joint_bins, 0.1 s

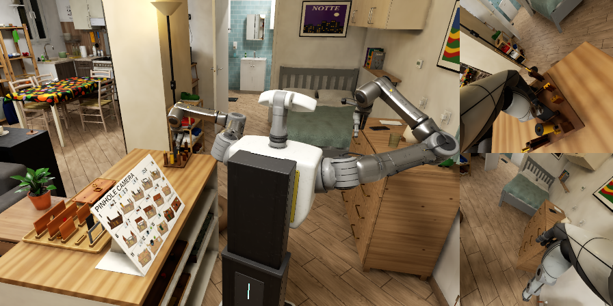R joints 76 71 -30 111 -102 102 -129, 546 -238 327, 0 0 -100, 100 0 0, 104, tips 9 -10 133, 25 112 135, 7 113 135, -11 113 131. L joints 82 29 99 94 -59 -89 -86, 402 709 107, -20 9 -97, -92 -37 16, 0, tips 17 -44 134, 18 -57 135, 7 -48 68, -11 -47 60. Torso joints 697. Base. Camera -877 -262 808, 81 40 -42, 44 -90 0

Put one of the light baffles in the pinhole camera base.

128 128 128 128 128 128 128 255 128 128 128 128 128 128 128 128 128 128 128 128 128 128 129 128 130 128 127 0 128 128 128 128 128 128 128 128 128 128 128 128 128 128 128 128
